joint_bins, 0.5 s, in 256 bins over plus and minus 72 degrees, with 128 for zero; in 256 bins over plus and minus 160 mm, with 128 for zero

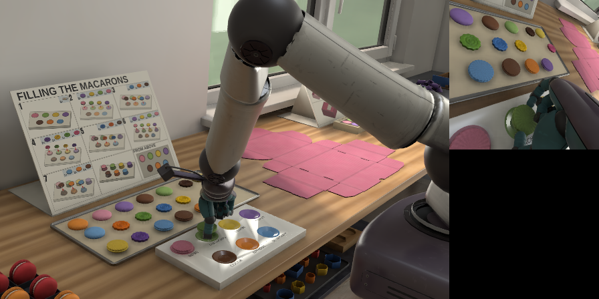R joints -43 62 -40 107 -7 7 82, 539 -6 29, 0 0 -100, 63 -78 0, 24, tips 16 20 107, 16 74 107, 6 43 69, -10 41 61, -21 40 55. Torso joints 730. Camera -111 797 599, 57 -74 -34, -77 -63 7

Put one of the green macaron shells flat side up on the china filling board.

128 130 128 128 129 127 128 57 128 128 128 128 128 128 128 128 128 128 128 128 128 128 128 128
